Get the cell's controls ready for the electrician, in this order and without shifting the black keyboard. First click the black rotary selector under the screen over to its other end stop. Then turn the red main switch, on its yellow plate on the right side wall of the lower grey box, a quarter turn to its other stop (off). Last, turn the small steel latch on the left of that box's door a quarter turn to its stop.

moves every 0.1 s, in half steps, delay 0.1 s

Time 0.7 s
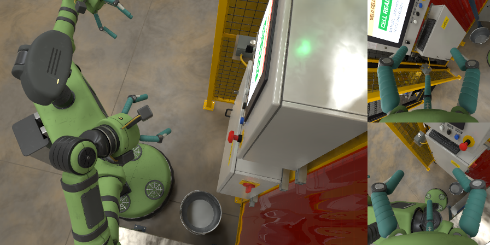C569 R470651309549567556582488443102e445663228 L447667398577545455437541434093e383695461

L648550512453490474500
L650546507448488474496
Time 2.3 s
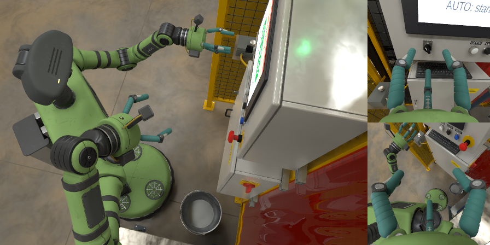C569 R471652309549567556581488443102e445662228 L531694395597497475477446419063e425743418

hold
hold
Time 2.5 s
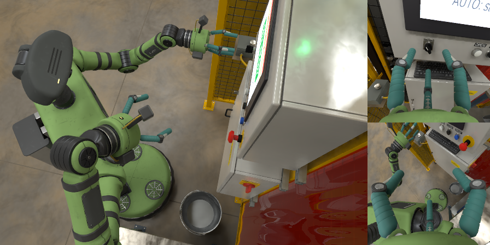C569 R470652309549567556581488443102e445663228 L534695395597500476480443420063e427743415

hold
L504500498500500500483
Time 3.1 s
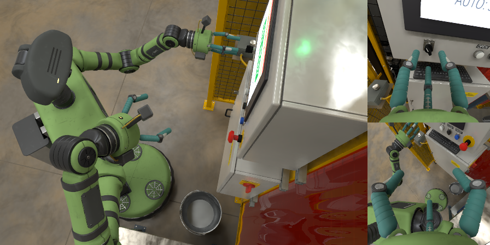C569 R470651309549567556581488443102e445663227 L537695394597500477481443420046e428742414

L554500489
L549498488
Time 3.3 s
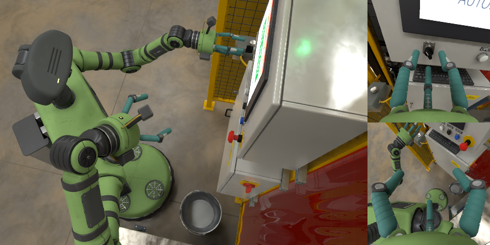C569 R470652309549567556581488443102e445663228 L541695393597500477481443420046e431740413

L537500491
L526500494
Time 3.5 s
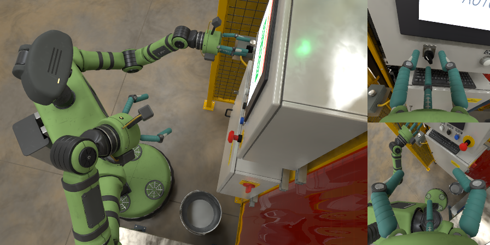C569 R471652309549567556581488443102e445663228 L545695392597500477481443420046e433738412

L516500496
hold
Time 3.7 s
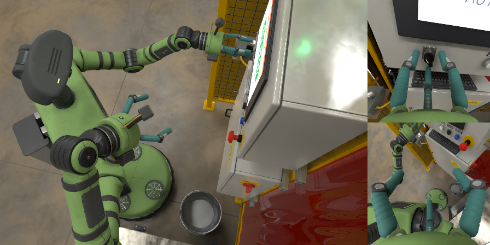C569 R470652309549567556581488443102e445663228 L547695392597500477481442421046e435736411

hold
L500500500501500502460
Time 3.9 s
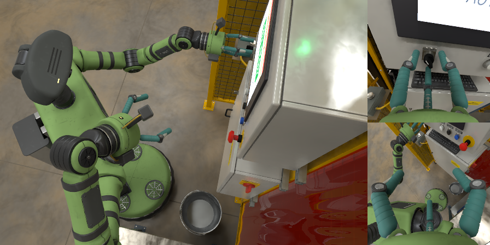C569 R470652309549567556581488443102e445663228 L547695392597500477481442420046e435736410

L500500500501500502460
L500500500500500500460
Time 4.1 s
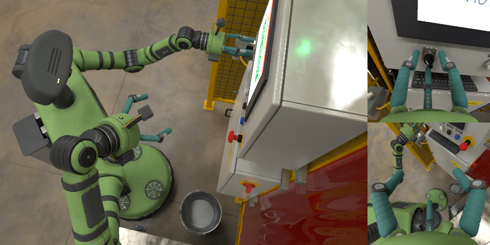C569 R470652309549567556581488443102e445663228 L547695392597500477481443420043e435735410

L500500500500500500464
hold
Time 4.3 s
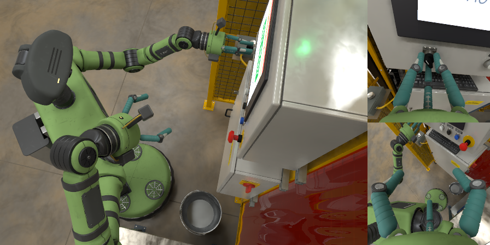C569 R470652309549567556582488443102e445663228 L547695392597500477481443420023e435735411

hold
L500498500502498499500
L500498500520498496500
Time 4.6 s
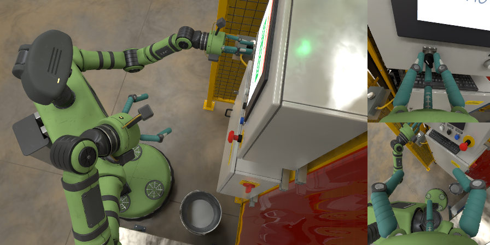C569 R470652309549567556582488443102e445663228 L547695392597500476481443420023e435735411

L500498500543498489500
L500498500575500482500
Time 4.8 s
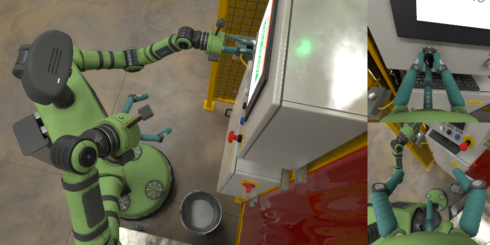C569 R470652309549567556582488443102e445663228 L547695392597500477480447418023e435735411

L500498500600500476500
L500498500619500473500
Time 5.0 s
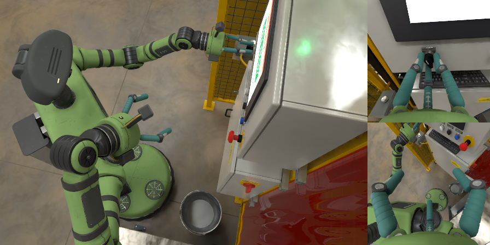C569 R470651309549567556582488443102e445663228 L547695392597500477478464409023e435734414

L500498500624500470500
L500500500616500472500
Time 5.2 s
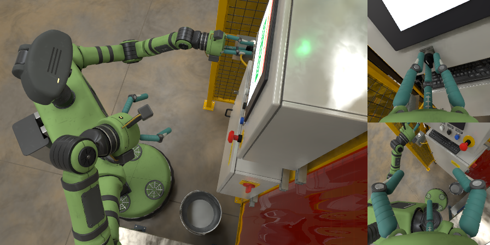C569 R470651309549567556582488443102e445663227 L547695392597500477477496403023e434731419

L500500500604498474500
L500500500582498479500
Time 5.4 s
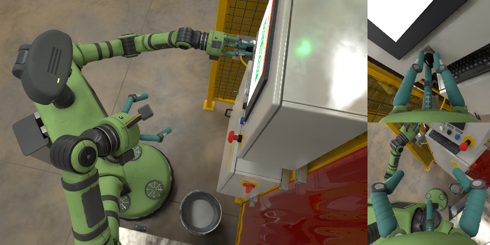C569 R470651309549567556582488443102e445663227 L547695392597500477478528407023e433728424

L500500500561498486500
L500500500537498491500
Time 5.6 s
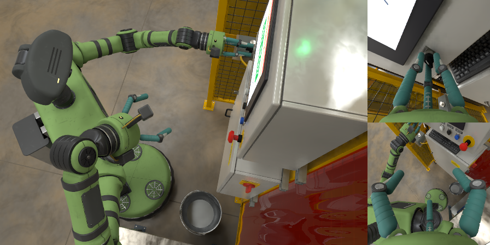C569 R470651309549567556582488443102e445663227 L547695392597500477480549415023e432724427

hold
hold
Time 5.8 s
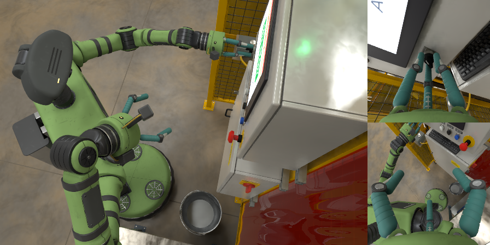C569 R470652309549567556582488443102e445663227 L547695392597500477481558421023e432723429

hold
hold
R517490484500490500500 L501500502500498500533
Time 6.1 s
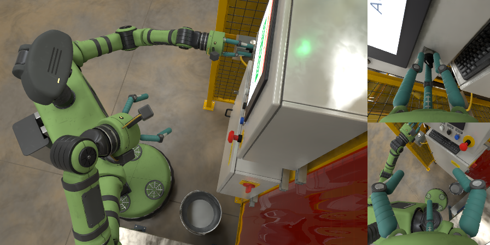C569 R470652309549567556582488443102e445663228 L547695392597500477481559422023e432722429

R538478467502480499500 L498500501
R567464442504466498500 L491500504
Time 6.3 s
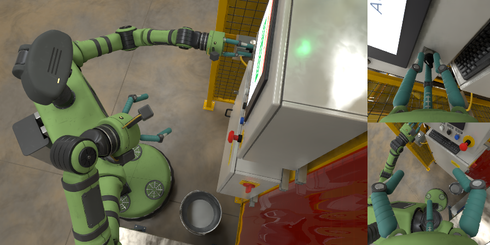C569 R471651309549567556582488444102e446663227 L547695392597500477481559422027e432722429

R593460422506458498497 L478504505500500500500
R613464412509454496500 L453512511494504500500
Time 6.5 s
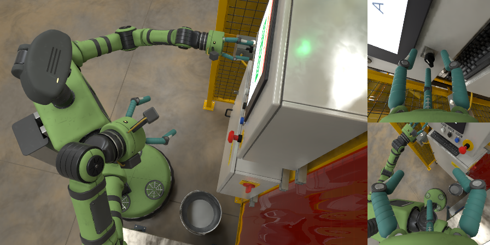C569 R474649306544566560586488450102e450666227 L547695392597500477482559421056e432723429

R625474409514454497500 L427526517487508501500e438536545
R632490415517456495500 L416548522477512503500e421546550
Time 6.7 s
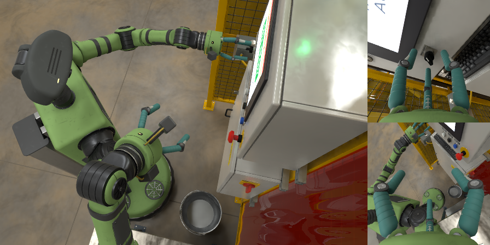C569 R482645299537565567591488461099e456670227 L544695392597500477482559421056e430724430

R635504423519460494496 L420570527472514505500
R639522432523466493500 L441590529469514509500
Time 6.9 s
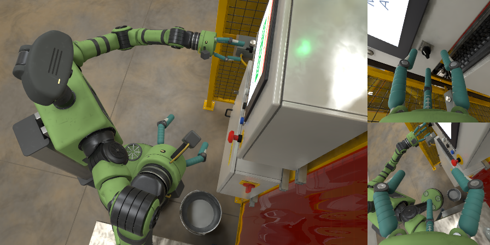C569 R492644292528561574595489472099e462673228 L538698394597499475480555419056e424727434

R642540439527472491500 L465604532472512511500
R641562448528478490500 L490610534477508514500
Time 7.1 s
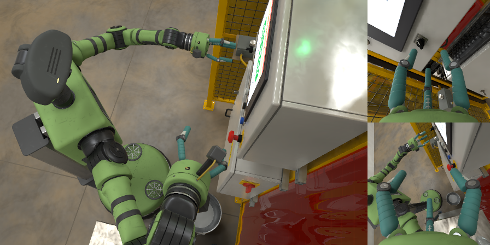C569 R502644287521557580598489482095e466677229 L532704396596498471476548416056e418731437

R636580457531482491497 L512614538481502517500
R625596468531488491507 L523612540483498516500
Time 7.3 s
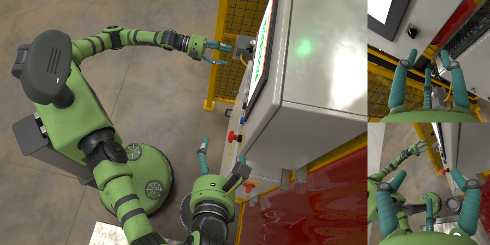C569 R513648283517550585599488488095e470681230 L531712399595500469472541414056e414733439

R613610475532492493500 L532612541483496516500
R596624482531496496500e553628539 L536610539481494512500
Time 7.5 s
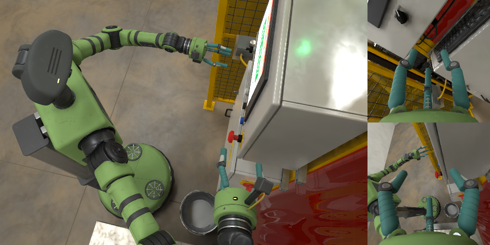C569 R523655280513542590599487491092e473687232 L532721402595502469470536412056e413734439

R583634485529500497496 L537610537479492511500
R567646490526504500500e524638542 L534612536473490509500
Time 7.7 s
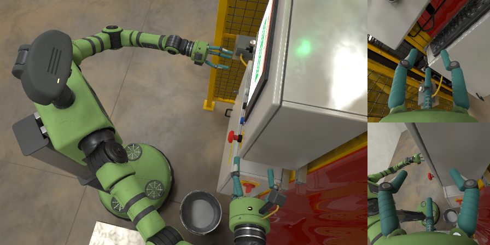C569 R531663278513534593599486492092e478696235 L535729405595504470470531410056e413733439

R553652487523508503496e499634535 L530612531471490508500
R537656485521512504500e475626523 L522602528467490505500
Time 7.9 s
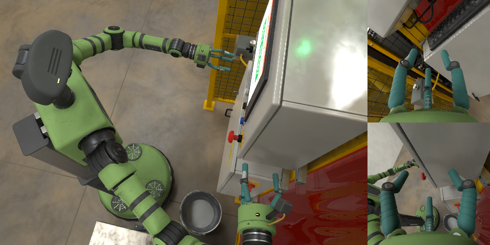C569 R537674277513527596599486491088e481707238 L538738407596505471471524407056e415734438

R525658481518514508500e457616516 L514590523467490503500
R512658478516518508500 L506574519470492501500
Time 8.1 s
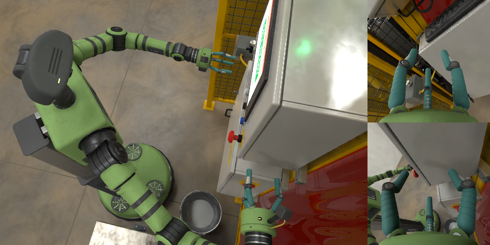C569 R540686276515521597598488488087e480717241 L540746409596504473473516405056e417733437

R505656476513520510496 L503558512477494501500
R499646477511520511500 L501536508485496500500
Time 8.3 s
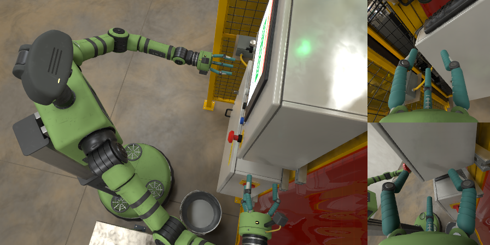C569 R542698275518516597598491483087e476726242 L541752411597502475475507403056e418734435

R495630478508518510500
R492604482506514508500 L501508502
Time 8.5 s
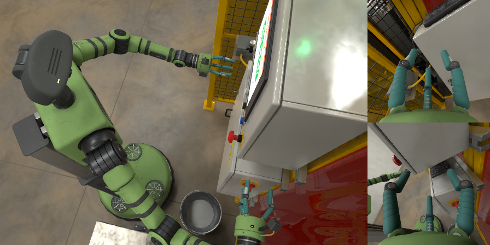C569 R542709273523514596597494477083e472734244 L541756412597501476476502403056e419734434

R491578484503512507500
R494548490
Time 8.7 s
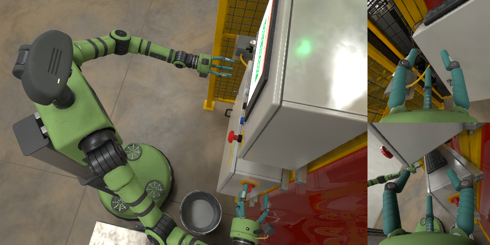C569 R542719271527512595596497473083e468739245 L541757412597500477477501403056e419735433

R496526495502504504503
hold
